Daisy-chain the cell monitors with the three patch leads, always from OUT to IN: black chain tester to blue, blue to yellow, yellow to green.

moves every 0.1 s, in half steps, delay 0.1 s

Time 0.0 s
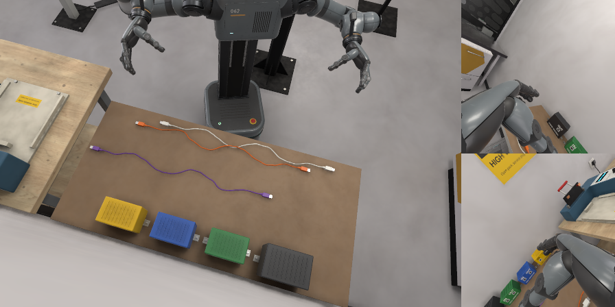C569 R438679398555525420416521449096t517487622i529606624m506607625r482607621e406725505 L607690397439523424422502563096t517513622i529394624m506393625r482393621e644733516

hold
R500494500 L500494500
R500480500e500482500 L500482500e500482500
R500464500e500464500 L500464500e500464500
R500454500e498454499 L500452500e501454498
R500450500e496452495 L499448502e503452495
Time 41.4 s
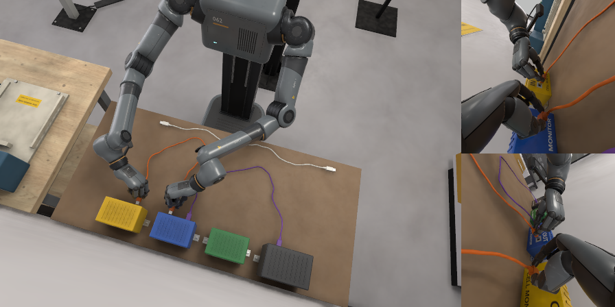C569 R427756303496584447585475455004t514531623i524558625m506545563r486543556e419720425 L458757296477582448596527500003t515467623i525440625m506455563r486457556e557726379

R499498492 L499500492
R499500494 L497500493
R501498496 L498500496
R503500495 L497498498
R503500495 L494500498
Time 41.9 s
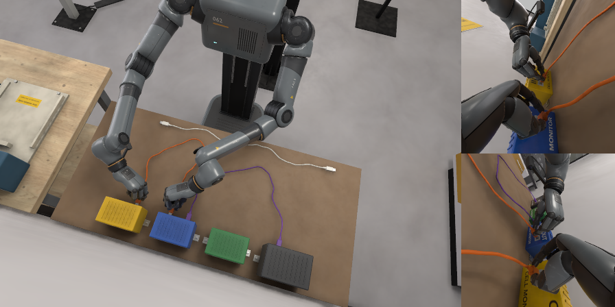C569 R427756302497585447585475454004t515531623i524558625m506545563r486543556e420719423 L458757294478582447596527502003t515467623i525440625m506455563r486457556e556726379

R503500495
Rt502511497i499490496 L497502498t501489497i499510496
R497502493t502513496i499488495 L497502493t501487496i499512495
R495504489t502516495i499486494 L500502490t502485495i499514494
Rt503518494i499484493 L500502490t503482494i499516494
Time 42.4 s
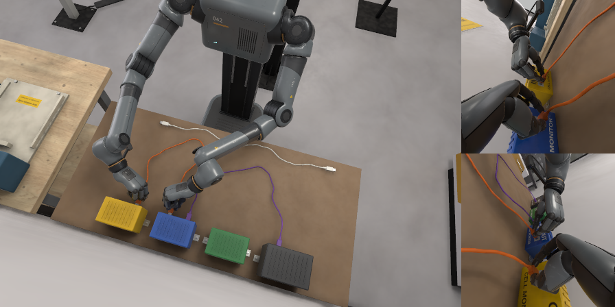C569 R428756301497585447585475454004t515531623i524558625m506545563r486543556e420718422 L457757294478582447596527503003t515468623i525441624m506455563r486457556e555725379

R497504493t503520493i499482492 Lt503480493i499517493
Rt504522492i499480491 Lt503478492i498519491
hold
hold
hold
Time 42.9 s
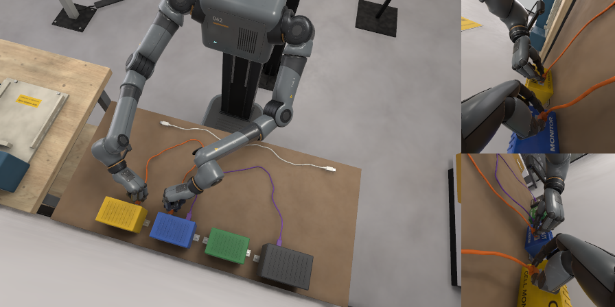C569 R427756301497585447585475454002t514532623i524557624m506545563r486543556e421718421 L457757293478582447596527503002t514467623i525442624m506455563r486457556e554724378

R497502493496500502500t505525490i498476488 L497504493492500501500t506474490i498523489
R497504490490500503500t506533485i497469482 L495506489482500504500t507466484i497530483
R500506490488500503500t507534484i497468481 L495508487478500506500t507465483i497531482
R498506489490500503500t507535483i497467480 L494510484478500506500t508464483i498532482
R499506487490500503500 L492510480482500504500
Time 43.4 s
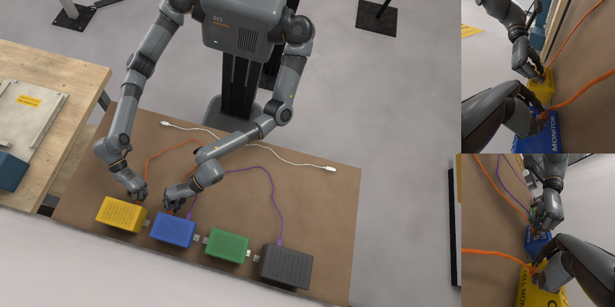C569 R427756300495582443586474455002t513533622i524557624m506545563r486543556e421719423 L457757293476576439595530500001t513466623i524442624m506455563r486457556e555727380

R498508486488500503500t508535483 L490510476488500503500
R499508484488500503500 L490510476492502501500
R497508483488498503500 L491512474
R497510480488498503500 L491510474
R496510478490500503500 L492510477
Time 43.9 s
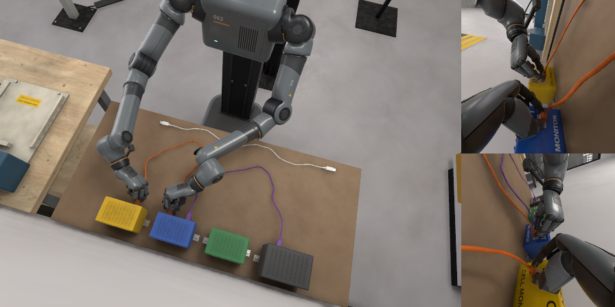C569 R427756300493576435586472458001t513533622i524557624m506545563r486543556e421722425 L456758292474569432595532497001t512467623i524444623m506455563r486457556e554728382

R497510473493500503500 L496506482
R495510469 L499504487
R493510468
R495510472
R495510472 L498504486
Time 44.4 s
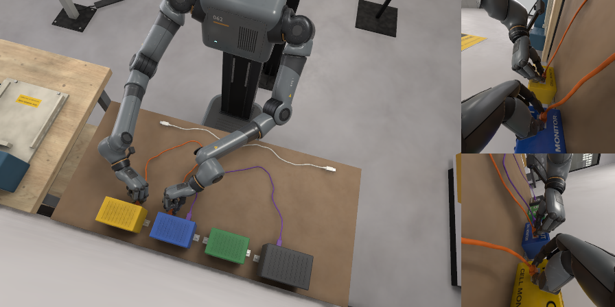C569 R427757299492573432587471460001t512533622i524556624m506545563r486543556e422723425 L456758292474569432595532497001t512467623i524444624m506455563r486457556e554729382

R497508473 L498504486
R497504483 L498502489
R497502493 L499500492
R497500493 L500500493
R497500493
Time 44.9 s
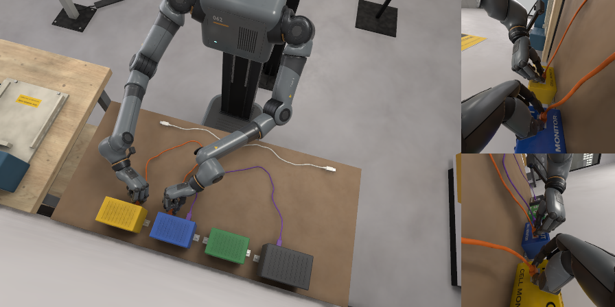C569 R427756299492572432587471459002t512532622i524556624m506545563r486543556e421724426 L456758292474569432595532497001t512467623i524444624m506455563r486457556e555729382

R496500492 L499500492
hold
hold
R498500496t507527490i498475487 L505500496t507472489i498524487
R499498502t502510498i499491497 L506498502t502490498i499509497
